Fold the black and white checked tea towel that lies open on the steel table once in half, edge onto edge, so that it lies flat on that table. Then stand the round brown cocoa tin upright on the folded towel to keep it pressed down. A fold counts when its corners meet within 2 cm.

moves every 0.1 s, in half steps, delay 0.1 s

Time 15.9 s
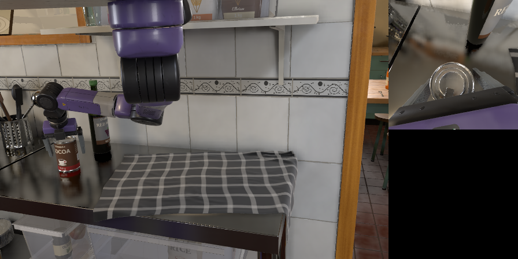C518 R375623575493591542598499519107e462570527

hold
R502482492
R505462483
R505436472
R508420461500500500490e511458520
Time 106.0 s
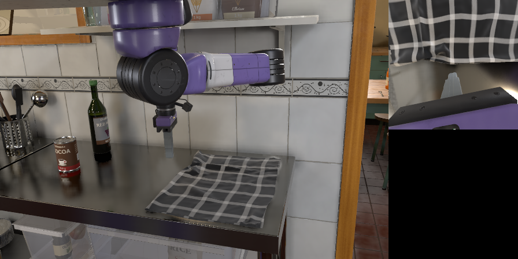C518 R475619542500600500485500401000e550540504

hold
hold
R511498489500496500514
R527500476499490502511
R548500461497482503500
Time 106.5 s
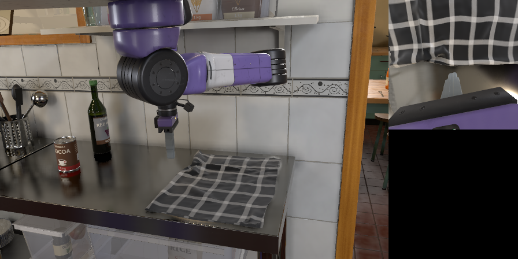C518 R477619540500600500487500401000e551540502

R566502447497476505511
R577504438497472505500
R579504436495472505517e551498402
R577504436495472505500
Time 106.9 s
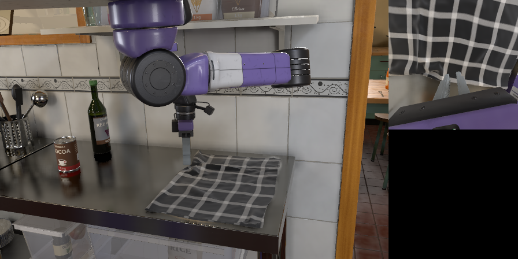C518 R492620529497600497506497400028e562538486

R576504432495470505510
R576504427495470505500
R570504426495470505500
R565504422497470505500
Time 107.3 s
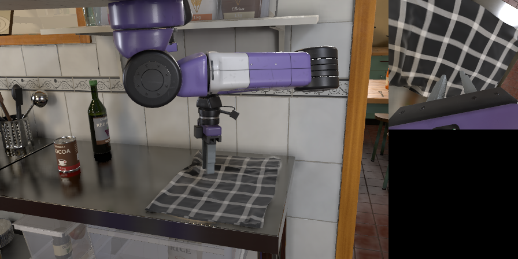C518 R509622513493599492528495404038e571536462

R562506417497472505500
R555506413498472506500
R549506412501472504505
R543506408501474504500
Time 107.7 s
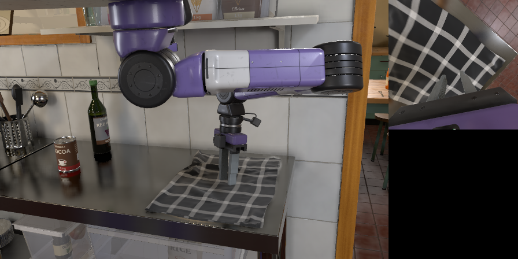C518 R522623495491599490549496413038e574532437

R540506407500474506500
R538506407500474506500
R535506408501474504497
R524510417499480502500
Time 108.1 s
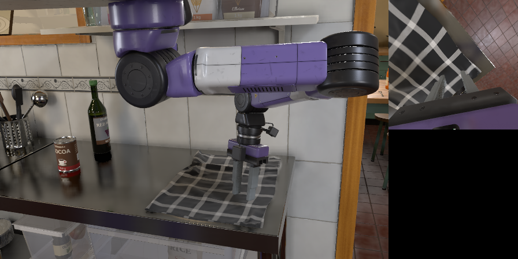C518 R530625477489599489564499423043e569527411

R509516434499486502500e470496434
R498518452e477510454
R494516469
R494508484
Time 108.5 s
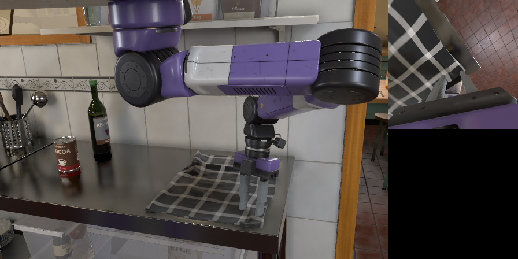C518 R533629461488599488572501431040e562525395

hold
hold
hold
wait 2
R499498504
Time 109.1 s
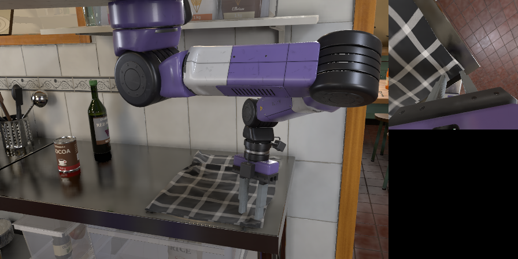C518 R533630460488599488572500430040e561526393

hold
hold
hold
R496508499
R492518498
